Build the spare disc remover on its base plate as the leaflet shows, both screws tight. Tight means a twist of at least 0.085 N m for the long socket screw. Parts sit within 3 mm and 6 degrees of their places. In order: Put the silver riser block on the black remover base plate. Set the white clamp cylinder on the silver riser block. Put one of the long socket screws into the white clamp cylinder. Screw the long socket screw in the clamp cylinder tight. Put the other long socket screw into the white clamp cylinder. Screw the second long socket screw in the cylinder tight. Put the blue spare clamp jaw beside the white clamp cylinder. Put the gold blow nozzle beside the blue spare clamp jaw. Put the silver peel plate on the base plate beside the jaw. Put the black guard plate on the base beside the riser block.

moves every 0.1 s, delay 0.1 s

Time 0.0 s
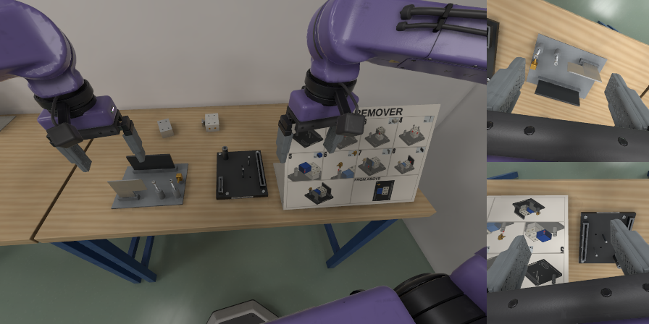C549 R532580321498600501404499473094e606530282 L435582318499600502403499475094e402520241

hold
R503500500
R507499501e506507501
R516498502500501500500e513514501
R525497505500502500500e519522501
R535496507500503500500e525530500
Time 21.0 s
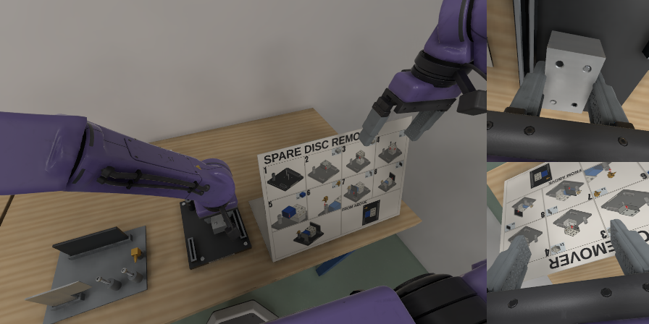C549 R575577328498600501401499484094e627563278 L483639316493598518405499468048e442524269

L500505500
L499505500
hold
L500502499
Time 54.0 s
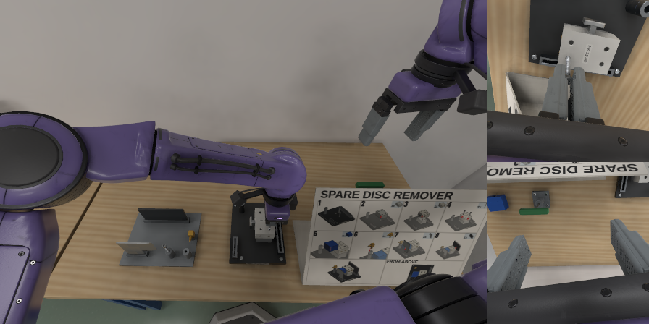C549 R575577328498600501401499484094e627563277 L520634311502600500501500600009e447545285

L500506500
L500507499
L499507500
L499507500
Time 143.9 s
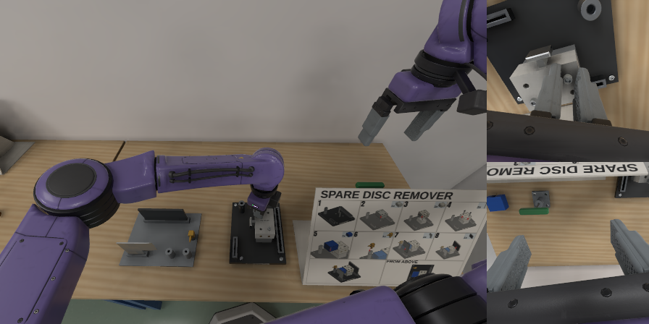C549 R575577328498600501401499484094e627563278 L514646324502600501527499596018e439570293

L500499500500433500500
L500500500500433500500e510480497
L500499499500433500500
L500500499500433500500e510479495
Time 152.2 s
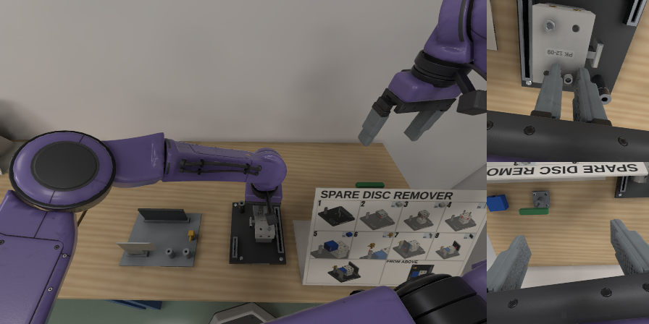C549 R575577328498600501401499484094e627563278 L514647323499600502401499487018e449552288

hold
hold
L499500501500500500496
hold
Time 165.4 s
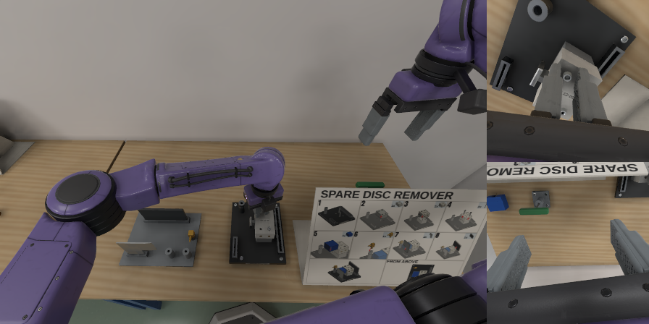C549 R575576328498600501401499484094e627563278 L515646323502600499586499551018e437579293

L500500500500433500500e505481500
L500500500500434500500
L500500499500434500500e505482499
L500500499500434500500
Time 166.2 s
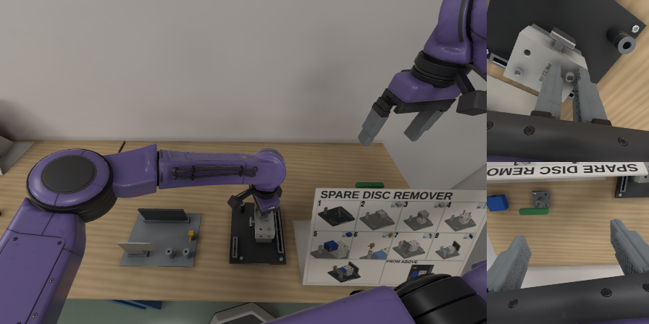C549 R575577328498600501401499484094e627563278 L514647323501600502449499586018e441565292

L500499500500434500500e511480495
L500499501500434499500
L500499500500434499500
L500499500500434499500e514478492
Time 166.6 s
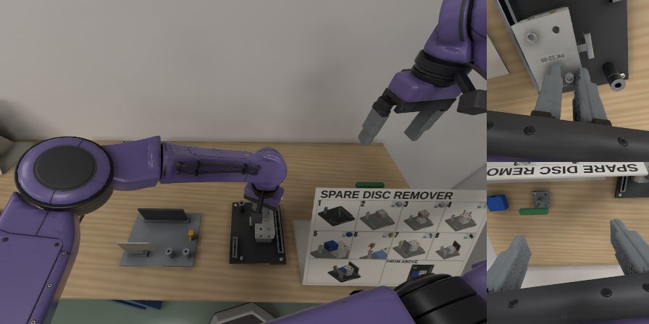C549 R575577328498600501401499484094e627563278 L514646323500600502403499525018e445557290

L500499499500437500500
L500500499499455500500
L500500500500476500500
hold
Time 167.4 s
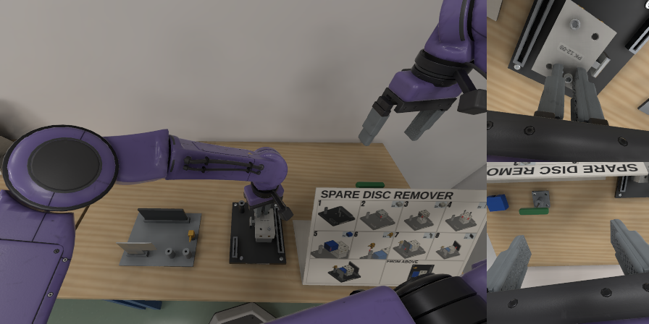C549 R575576328498600501401499484094e627563278 L514646322499600501406499467010e450551287

L500500500500500500497
hold
hold
hold
L501500500500522500500e493510505
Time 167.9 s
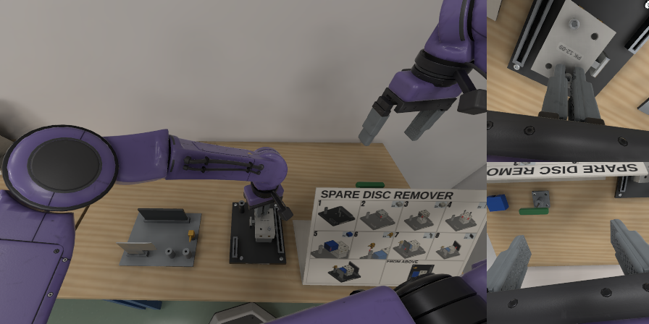C549 R575576328498600501401499484094e627563278 L514646322498600501406499467009e450551287

L501500500500545500500
L501500501500563499500e483523510
L501500501500568499500
L501500501500568499500e484525508
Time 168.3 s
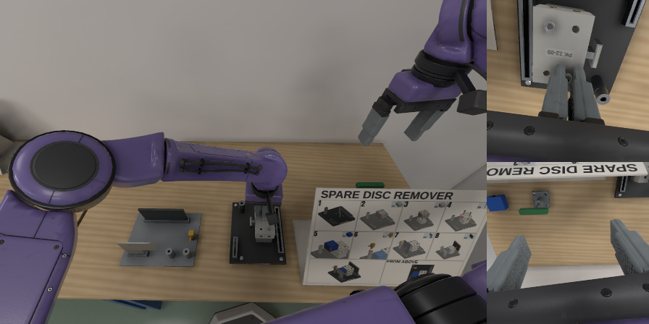C549 R575576328498600501401499484094e627563278 L514646323500600502403499525009e446557290

L501500501500569500500
L502500500500569500500e487526506
L502500500500569500500
L502500500500569499500e488525504
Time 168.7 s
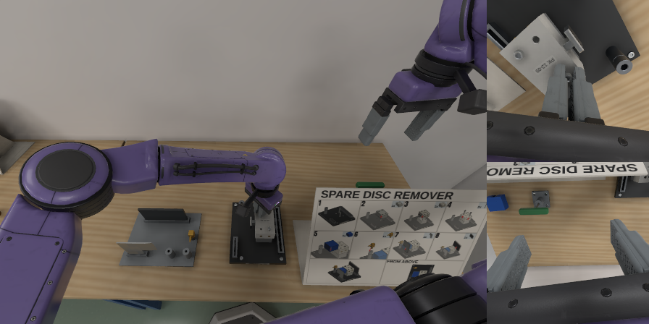C549 R575576328498600501401499484094e627563278 L514646323500600502442499581009e442563291

L502500500500569499500
L502500500500569499500e492525503
L502500500500568499500
L501500499500568499500e494525502
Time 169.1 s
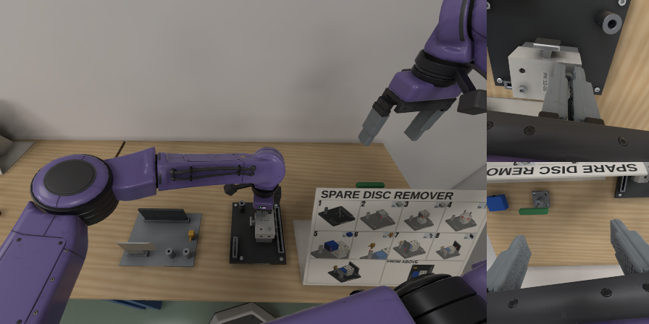C549 R575577328498600501401499484094e627563278 L514646324502600500528499596009e439572293

L501500499500569500500
L501500499500569500500e496524500
L501500499500569500500
L501500499500569499500e496524499
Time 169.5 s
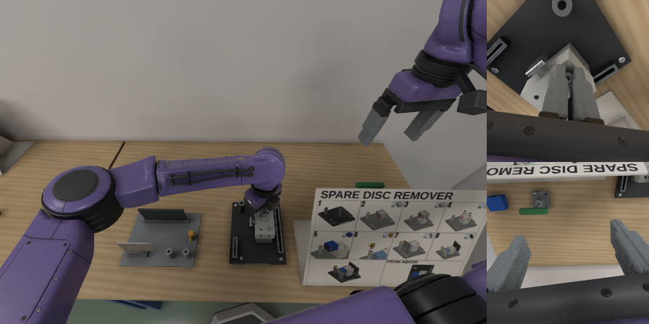C549 R575577328498600501401499484094e627563277 L515646323501600499588500547009e437580293

L501501499500569499500
L501501499500569499500e497522498
L501500499500568500500e501522498
L501500499499569500500
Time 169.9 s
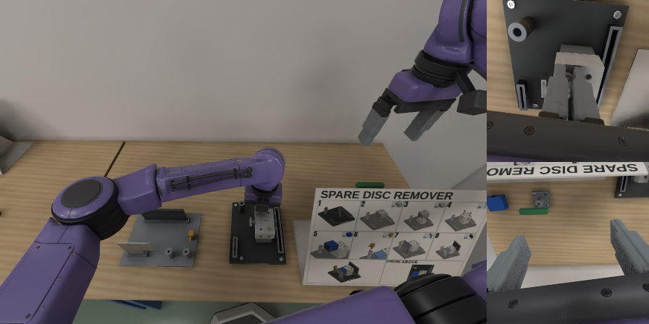C549 R575577328498600501401499484094e627563278 L515646323500600498595500470009e436586292

L501501499499569500500e502521497
L501500499500569500500
L501500499500565499500e501521496
L501500499500546499500
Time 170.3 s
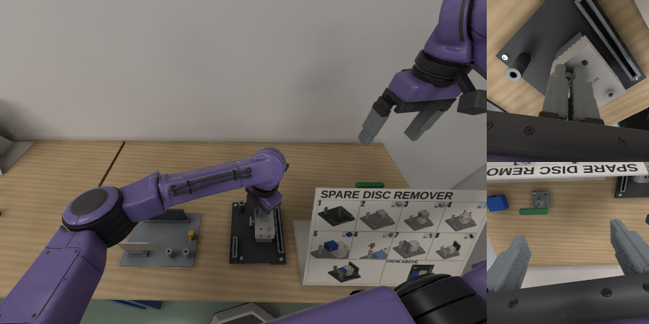C549 R575576328498600501401499484094e627563278 L515646323498600499545500411009e437592291

hold
L501500499500508500500
hold
hold
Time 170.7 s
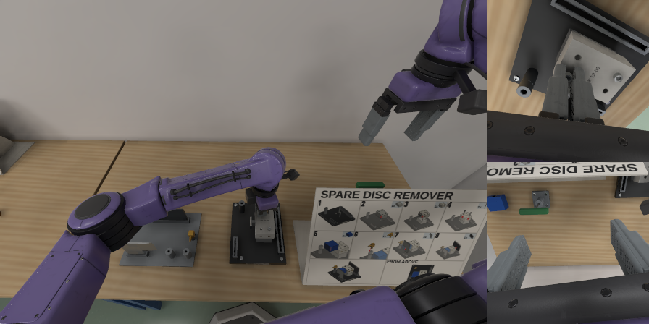C549 R575576328498600501401499484094e627563278 L515646322498600499525500403009e437595291

L501500499500500499509
hold
hold
hold
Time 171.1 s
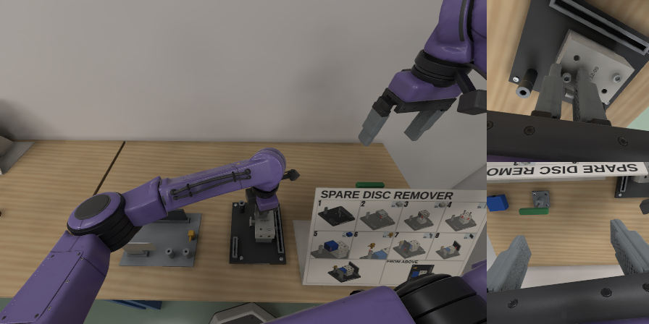C549 R575577328498600501401499484094e627563278 L515646322499600499524499403018e437595291

L500500501500499500500
L500500500500494500500
L500500500500486500500
L500500499500468500500e500491502
L500500499500451500500
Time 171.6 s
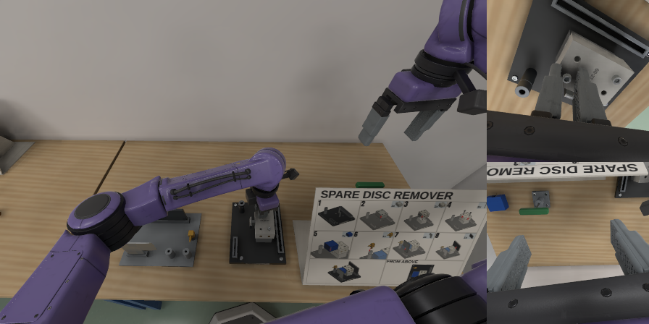C549 R575576328498600501401499484094e627563278 L515646322499600499533499406018e437593291

L500500500500439500500e500484503
L499500500500434500500
L499499500500433500500e501484503
L499499500500433500500
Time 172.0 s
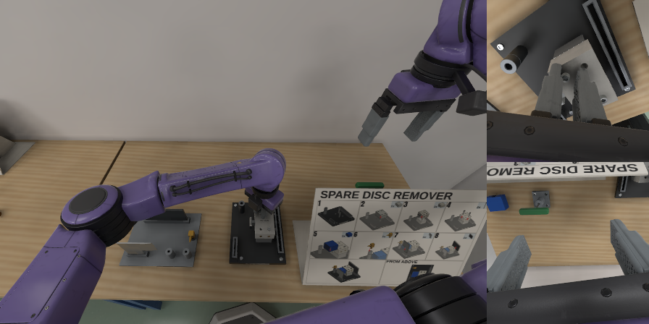C549 R575577328498600501401499484094e627563278 L515647323500600498586499449018e436588292

L499499500500434500500e501483502
L500499499500434500500
L500500499499434500500e502482501
L500500499500433500500
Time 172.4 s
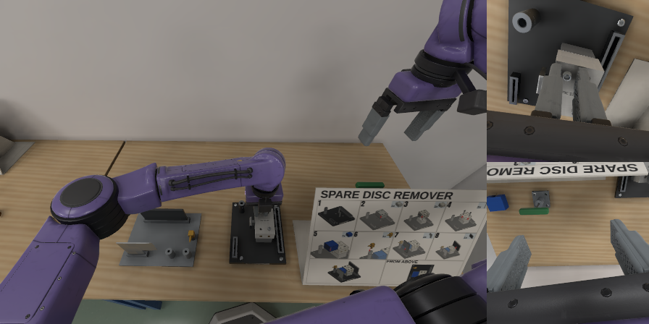C549 R575577328498600501401499484094e627563278 L515646323501600499597499524018e437581293

L500500500500433500500e502483500
L500499500500433500500
L499500500500434500500e503481499
L499500500500434500500
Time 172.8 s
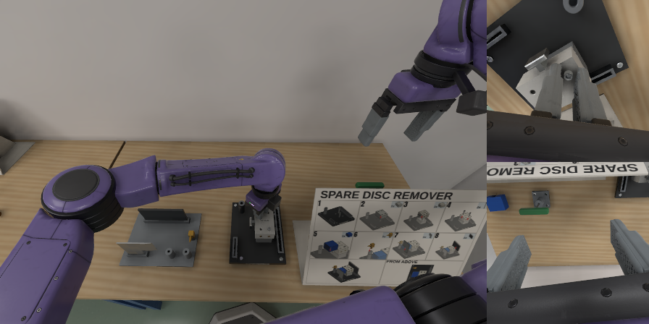C549 R575577328498600501401499484094e627563278 L515647323502600500560499580018e438576293

L499500500500434500500e504480498
L500499500500433500500
L500499500500433500500e506480497
L499500500500433500500
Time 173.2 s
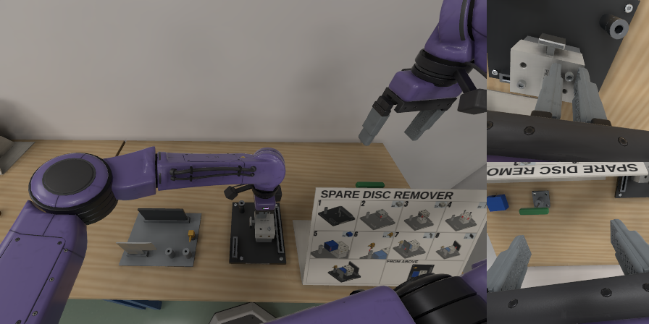C549 R575576328498600501401499484094e627563278 L514646323502600501486499599018e439569292

L500500500500434500500e509480496
L500500500500434500500
L501499500500434500500e512479494
L500499500500434500500
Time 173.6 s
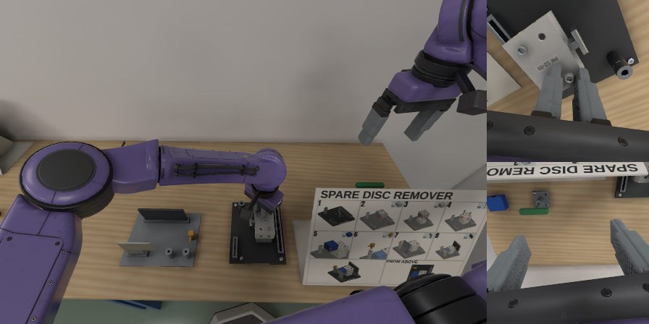C549 R575577328498600501401499484094e627563278 L514647323500600502420499560018e443561291

L500500500500434499500e513480493
L500500500500437499500
L500500500500455499500
L500499500500476500500
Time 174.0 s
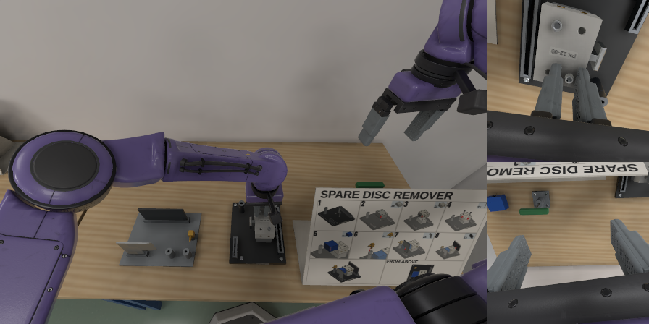C549 R575577328498600501401499484094e627563278 L514646322499600502402499479018e449552288

hold
L500500500500499500496
L499500500
L499500500500500500496
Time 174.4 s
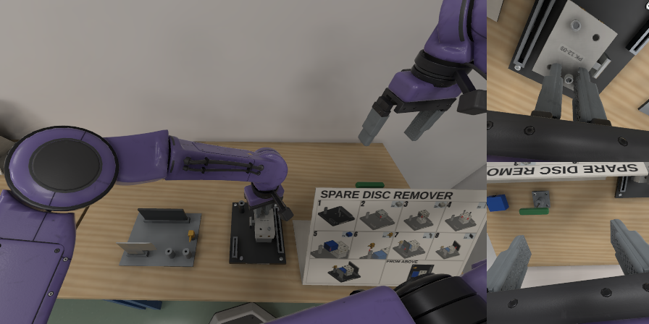C549 R575577328498600501401499484094e627563278 L514646322499600501406499466014e449552288

hold
L500500500500500500497
hold
L501500500
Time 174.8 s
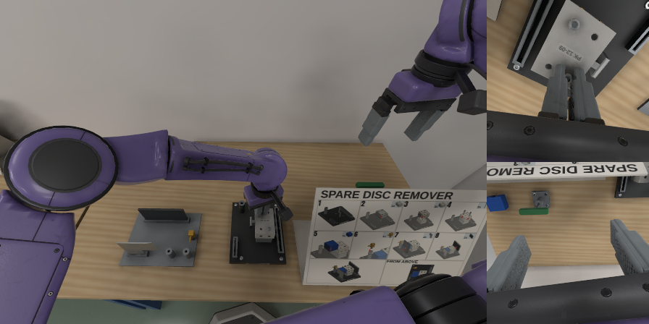C549 R575576328498600501401499484094e627563278 L514646322499600501406499466009e449552288

hold
hold
L501500500500523500500e493509504
L501500500500545500500
L501500500500563500500e483523509
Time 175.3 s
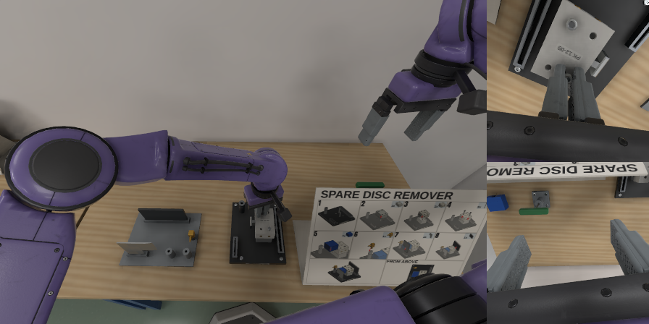C549 R575576328498600501401499484094e627563278 L514646322499600502403499477009e449552288

L501500500500567499500
L501500500500569499500e484525508
L501500500500569499500
L501500500500569500500e487525506
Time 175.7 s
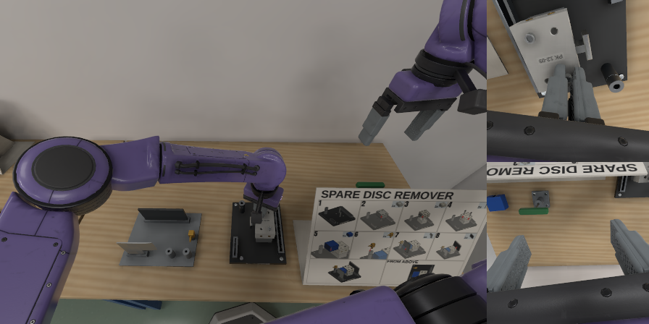C549 R575576328498600501401499484094e627563278 L514646323500600502415499552009e444559291

L501500500500569500500
L502500500500569500500e490525504
L502500499499569499500
L502500499499569499500e493527503
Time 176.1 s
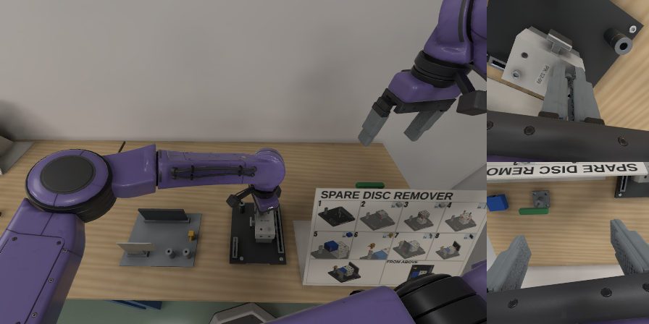C549 R575577328498600501401499484094e627563278 L514646323501600501488499599009e440569292

L503500499500569499500
L503500499500569499500e494524501
L503500498500569499500e496522501
L503500498500569500500e498522500
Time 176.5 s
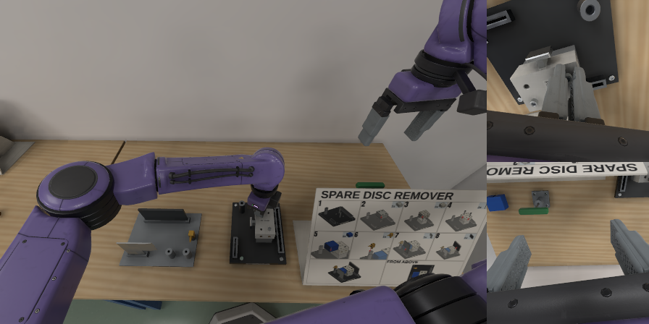C549 R575576328498600501401499484094e627563277 L515646324502600500555499584009e438574293

L502500498500569500500e496524499
L502500498500569499500
L502500498499569499500e497523498
L502500498499569499500
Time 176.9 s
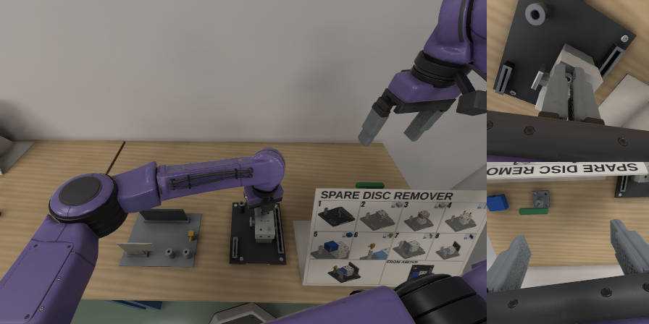C549 R575577328498600501401499484094e627563277 L515647323501600499598500519009e437582293

L501500498500569500500e500520498
L501500498500569500500
L501500498500569500500e501520497
L501500498499569499500e500521496
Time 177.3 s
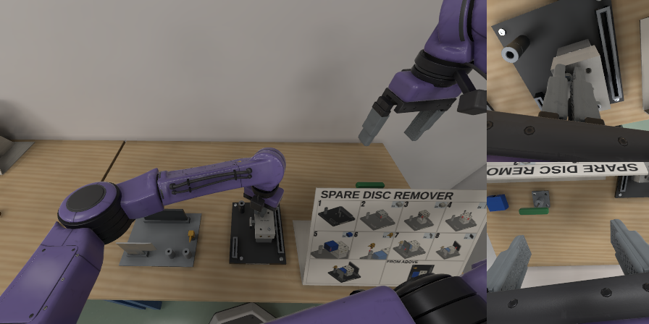C549 R575577328498600501401499484094e627563277 L515646323499600499576500435009e436589292

L501500498499565499500
L501500498499546499500
L500500498500525500500
hold
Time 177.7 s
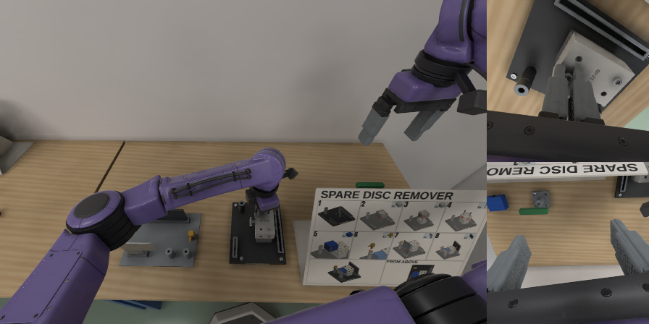C549 R575577328498600501401499484094e627563277 L515647322498600499528499404009e437594291

hold
hold
L500500498500500500509
hold
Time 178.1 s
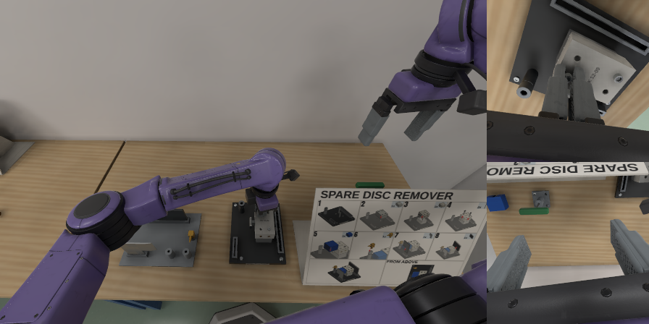C549 R575577328498600501401499484094e627563277 L515647322498600499524500403018e437594291

L500500499
Le501504499
L500500500499499500500
L500500500500494500500
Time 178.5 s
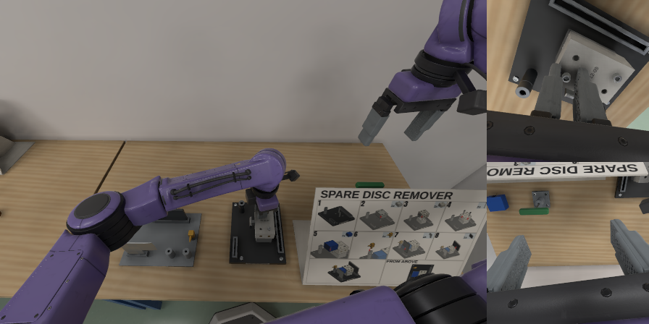C549 R575577328498600501401499484094e627563278 L515647322498600499525499403018e437595291

L499500499500486500500
L499499499500468500500e498492502
L499499499500451500500
L499499500500439500500e498484503
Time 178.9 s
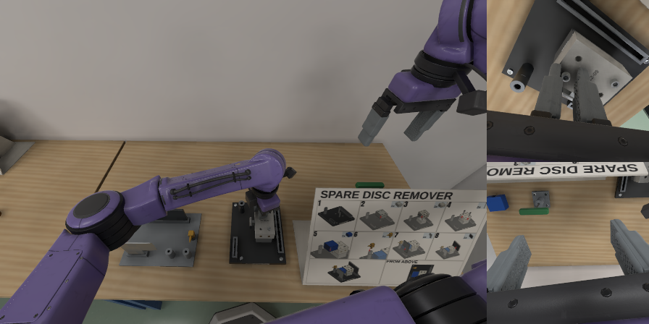C549 R575577328498600501401499484094e627563278 L515646322499600498552499415018e436593292

L500499501500434500500
L500500500500433500500e499484502
L500500500500433500500
L499500500500434500500e501485502
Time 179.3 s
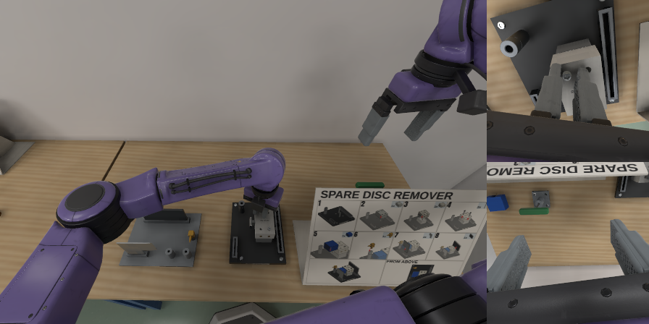C549 R575577328498600501401499484094e627563278 L515647322500600498597499476018e436586292

L500499500500434500500
L500499500500434500500e501483501
L500499500500433500500
L500500500500433500500e502482500
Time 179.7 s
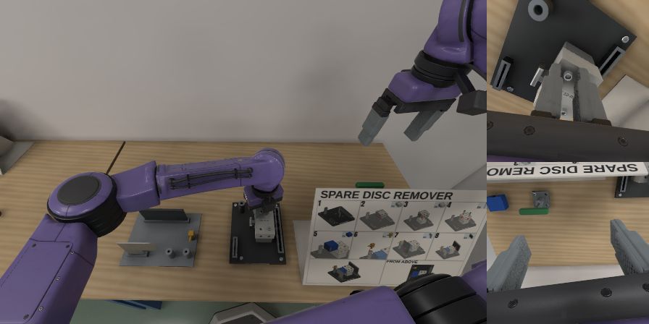C549 R575577328498600501401499484094e627563278 L515647323501600499590499543018e436582293

L499501500500433500500
L499500499500433500500e505480500
L499499500500434500500
L500499499500434500500e505478498
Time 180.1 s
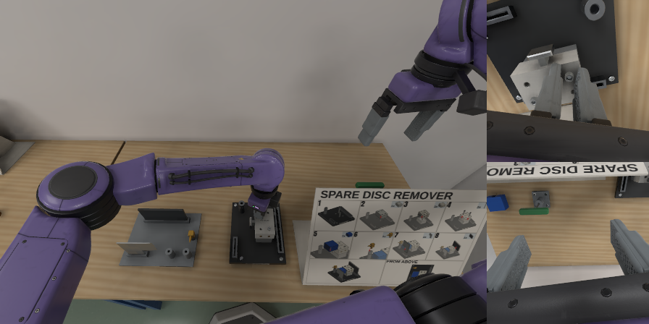C549 R575577328498600501401499484094e627563278 L514647323502600500524499597018e438573293

L500499500500434500500
L500499500500433500500e507479497
L500499500500433500500
L499500500500433500500e509480496
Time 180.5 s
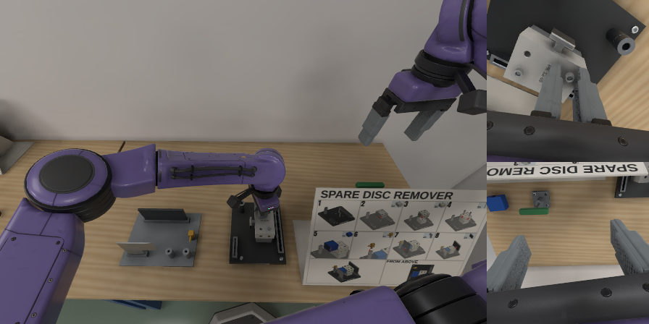C549 R575577328498600501401499484094e627563278 L514646323501600502449499586018e441565292

L500500500500434500500
L500500500500434500500e511481495
L500500500500434499500
L500500500500433499500
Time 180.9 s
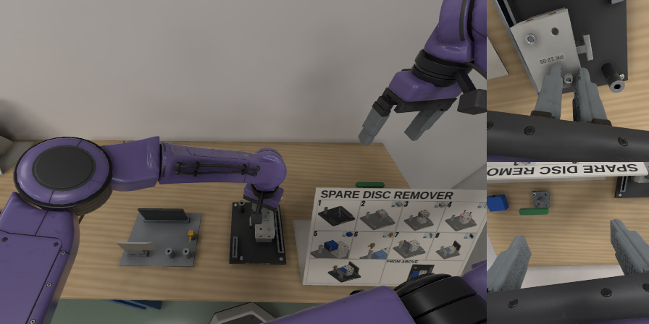C549 R575577328498600501401499484094e627563278 L514646322499600502403499525018e445558290

L500500500500437500500e514480492
L500499500500455500500
L500499500500476500500
hold
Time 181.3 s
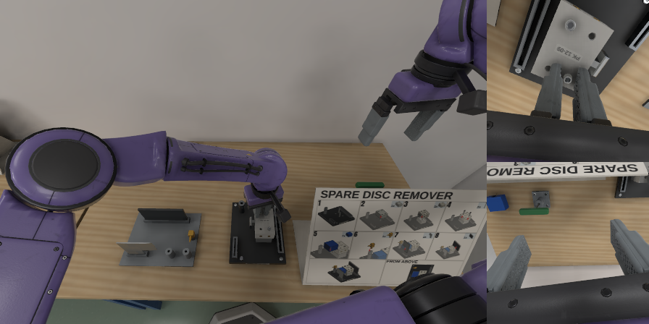C549 R575577328498600501401499484094e627563278 L514646322499600502406499467018e448552288

L499500500500499500496
hold
L500500500500501500496
hold
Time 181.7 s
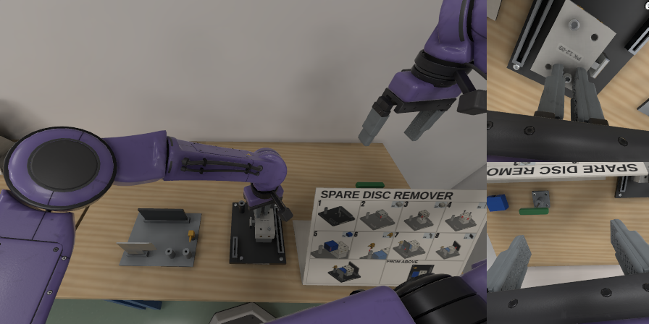C549 R575577328498600501401499484094e627563278 L514646322499600502406499466010e449552288

L500500500500500500497
hold
hold
hold
L500500499500522500500
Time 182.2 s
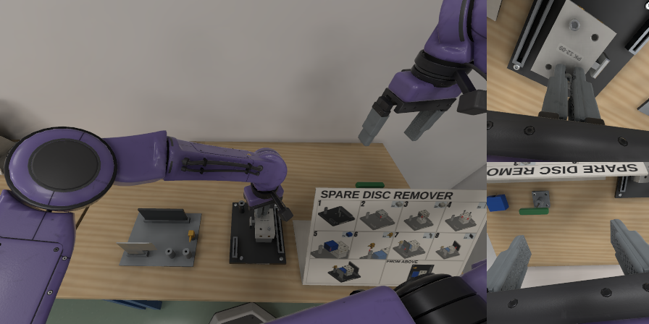C549 R575577328498600501401499484094e627563278 L514646322499600502406499466009e449552288

L500500499500545500500e489514506
L500500499500563500500
L500500500499567500500e484526509
L501500500499568500500
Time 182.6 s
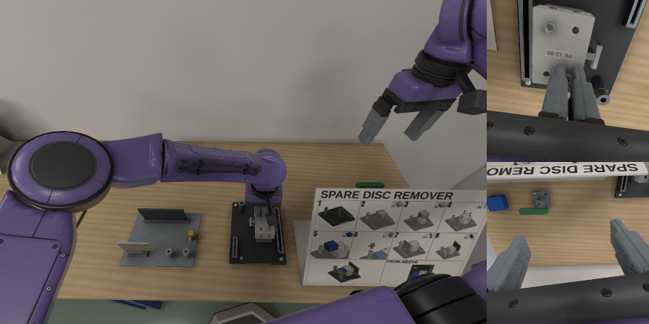C549 R575577328498600501401499484094e627563277 L514646322499600502403499525009e445557290

L501500500499568500500
L501500500500568499500e487523505
L501500500500568499500
L502500499500568499500e489525504
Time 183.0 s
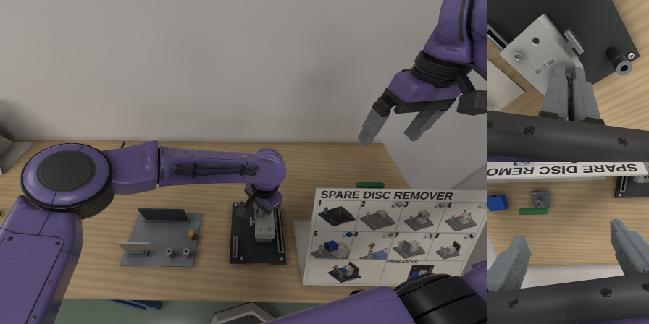C549 R575577328498600501401499484094e627563278 L514647323501600502450499587009e441565292

L502500499500569500500
L502500499500568500500e491526502
L501500498499568499500
L501500498499568499500e492524501
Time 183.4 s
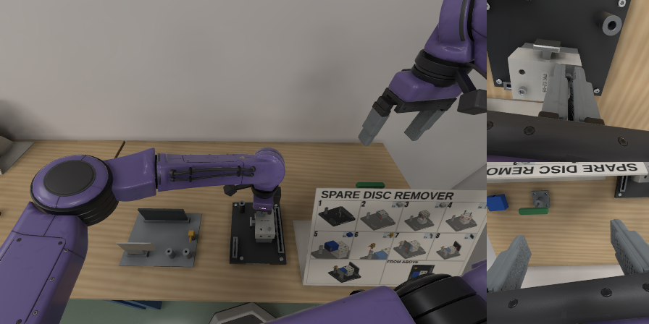C549 R575576328498600501401499484094e627563277 L514646323501600501527499596009e438573293

L501500498499569499500e495523500
L502500498500569500500
L502500498500568500500e497522499
L502500497500568500500
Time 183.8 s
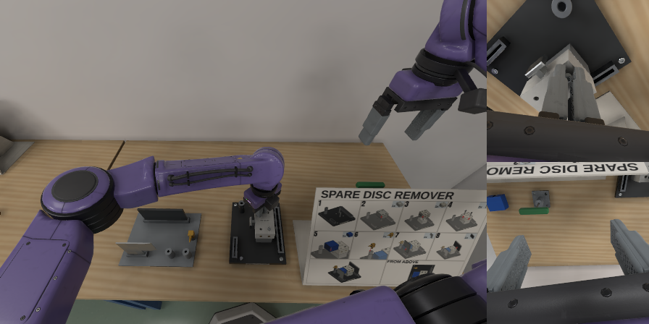C549 R575576328498600501401499484094e627562277 L514646323501600499588500547009e437579293

L502499497499568499500e497524498
L502500497499569500500
L501500497499568500500e499523497
L501500498500568500500
